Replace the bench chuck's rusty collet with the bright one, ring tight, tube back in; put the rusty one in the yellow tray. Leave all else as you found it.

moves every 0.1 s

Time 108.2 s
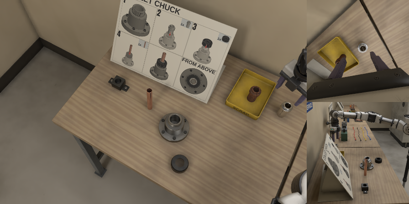C562 R613729376500600500559500420072e593683289

R513516493
R504514497
R499508500
hold
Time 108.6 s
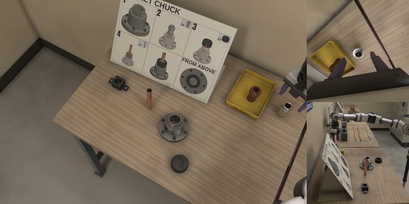C562 R616735374500600500559500420072e595686287

R500500500
hold
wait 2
R499513498
R498525496
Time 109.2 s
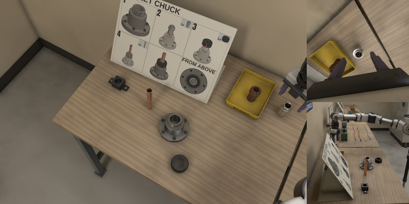C562 R616737374500600500560500420072e595687287

R499526497
R500517500
R500508500
hold
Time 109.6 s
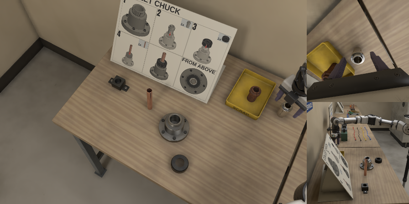C562 R616745373500600500559500420072e597691285

hold
R500500500
R500500500500499501460
R500500500500499501460
R499500500500500500460
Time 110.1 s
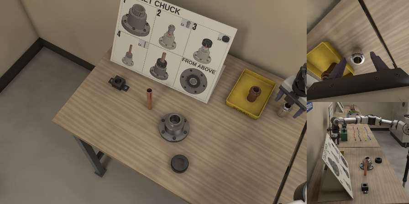C562 R616745373499600500560500420072e597691285

hold
R500500500500500500460
R501500500500500500460
R500500500500500500490
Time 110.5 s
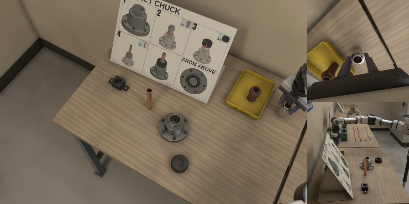C562 R616745373500600500560500420039e597691285

R500500500500500500490
R500500500500500500490
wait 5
R501484500
R501469500
R500462500
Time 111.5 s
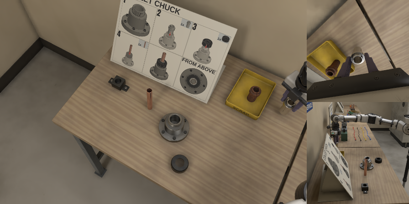C562 R616737373499600500560500420039e596688286

R500467500
R500480501
R500492500
hold
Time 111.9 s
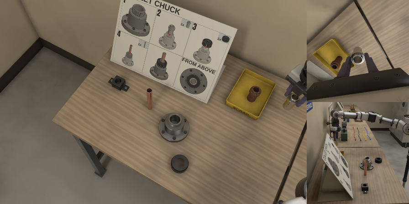C562 R616730373500600500560500420039e595683286

R500499500
R497498500
R486493498
R473487496
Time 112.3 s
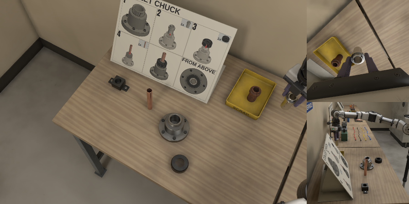C562 R612728373500600500560500420039e595683285

R459482494
R450481493
R446483492
R446486492
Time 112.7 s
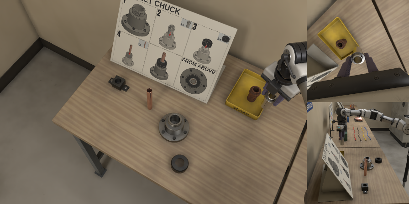C562 R591721370500600500560500420039e597678281

R445488492
R444490492
R444491492
R444492492
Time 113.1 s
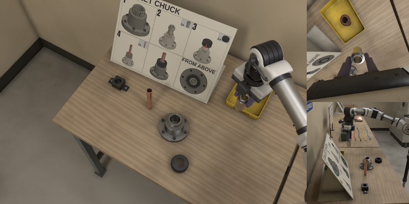C562 R567718366500600500560500420039e595675282

R444494492
R443495492
R444497492
R444499493
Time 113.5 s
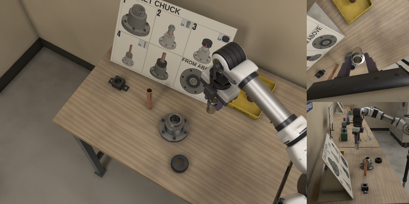C562 R543716363500600500560500420039e591672287

R444501493
R445502492
R451506493
R460511494501500500500
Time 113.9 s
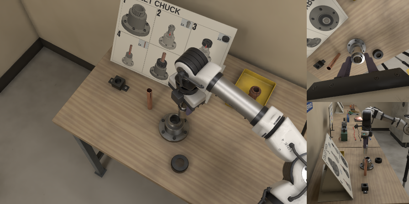C562 R521718360500600500560500420039e584670295

R478514497
R493513499
R500508500
hold
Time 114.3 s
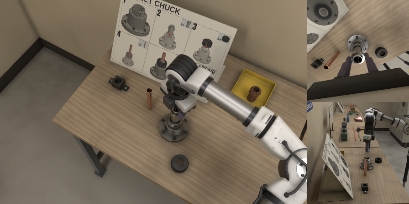C562 R517723360500600500560500420039e583672298

R500499500
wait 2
R500500500
R500501499
R499504499
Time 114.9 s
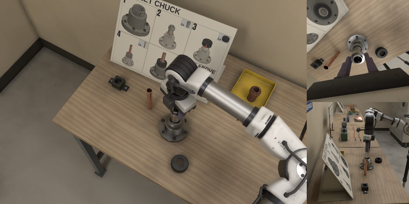C562 R517724360499600500560501420039e583672298

R500505500
R500506500
R500505500
hold
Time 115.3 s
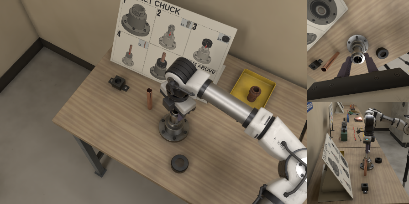C562 R517726360499600500560501420039e583673298

hold
hold
R500509500
R500519500
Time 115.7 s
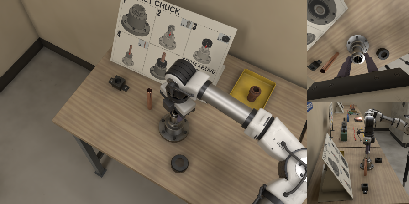C562 R517729360500600500560500420039e583674298

R500523499
R500521499
R500515499
R500509500
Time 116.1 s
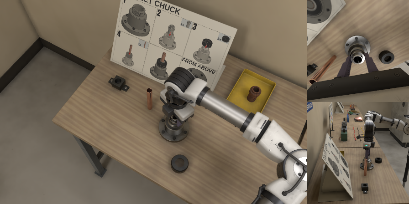C562 R517737360500600500560501420039e584678299

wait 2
R500502500500500500540
R500502500500500500540
R500502500500500500540
R500502500500500500540
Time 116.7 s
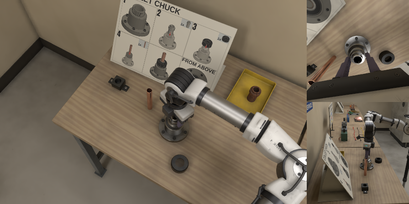C562 R517738360500600500560500420052e584679299

R500501500500500500530
hold
hold
hold
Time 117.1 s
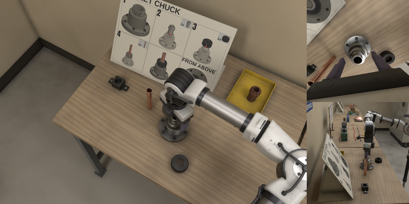C562 R517738360500600500560500420079e584679299

hold
hold
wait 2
R500486500500498500500
R500474498500495500500
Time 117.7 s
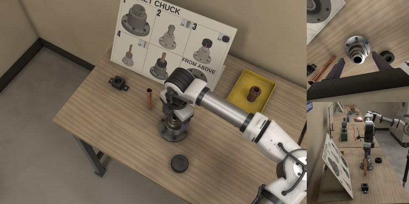C562 R517736360500600500561500421082e584678299

R502473486500493500500
R504481472500491500500
R505491459500490500500
R506501450500490500500
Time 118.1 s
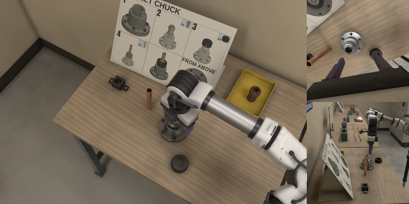C562 R518728349500600500570501429082e588674292

R506512448499491500500
R506521452499491500500
R504532464499492500500
R503538476500494500500
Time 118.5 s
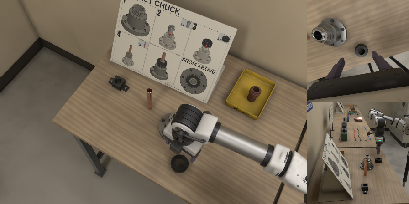C562 R521736329500600500579500439082e597678281

R501531488500496500500
R500519496
R500508499
R500502500
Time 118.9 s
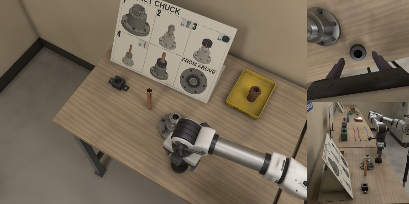C562 R521746326500600500581500442082e598682280

R500500500
hold
hold
R500516500
R500530500499501501500
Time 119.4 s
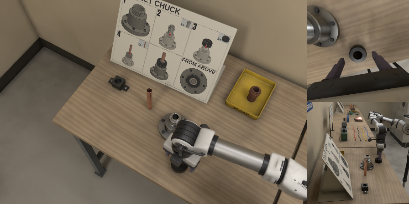C562 R521750326500600500581500441082e598683281

R500529500
R500519500500500500500
R500509500
R500503500
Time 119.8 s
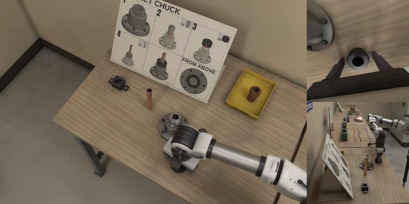C562 R521758326500600500581500441082e598688282

hold
hold
R500500500500500500460
R500500500500500500460
R500500500500500500460
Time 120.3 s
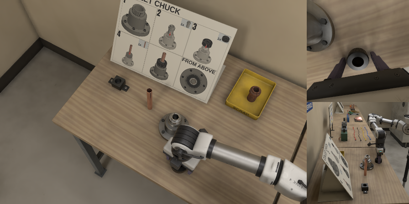C562 R521758326500600500581500441066e599688281

R500500500500500500460
R500500500500500500460
R500500500500500500490
R500500500500500500490
R500500500500500500490
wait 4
R500482500e502495497
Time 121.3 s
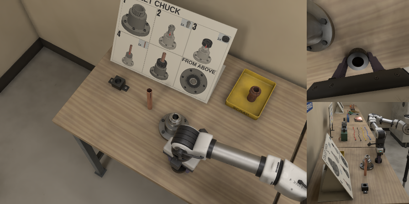C562 R521757326500600499581500441058e599688281

R500465500
R500459500
R500464501
R500478501
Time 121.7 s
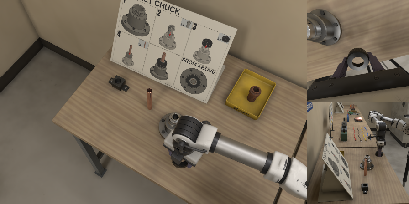C562 R521741326500600500581500441058e598682280

R500492500
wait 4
R500500500
hold
hold
hold
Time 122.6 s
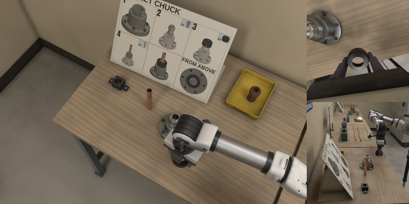C562 R521741326500600500581500441058e598681280

R500491507500490500500
R499483514500479500500
R497477523500469500500
R496476531500462500500
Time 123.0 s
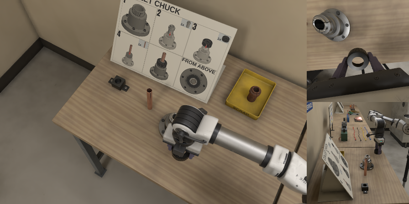C562 R521735332500600500594500465058e596680283

R496478537500459500500
R495483540500459500500
R495490542500459500500
R495497542501460500500
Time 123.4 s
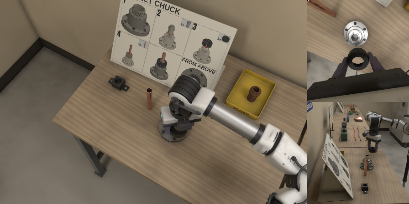C562 R519727349500600499597500525058e589682294

R496506535501466500500
R497513525501473500500
R498519514501485500500
R499520505500495500500
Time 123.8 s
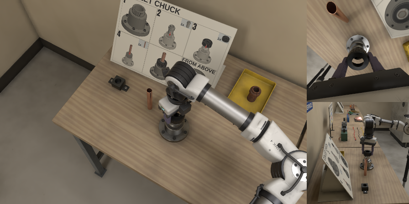C562 R517732360500600499580500560058e584687301

R500513500
R500504499
hold
hold
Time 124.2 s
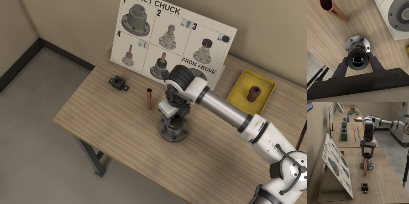C562 R517736360500600499579500561058e584688301

R500500500
R499502499
R499506499
R499508500
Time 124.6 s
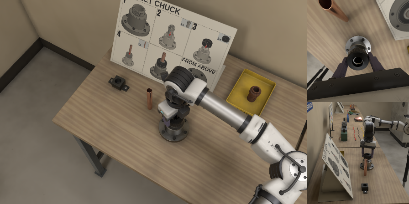C562 R517738360500600499579500561058e584689301

R500506500
hold
hold
R499502500500523500500
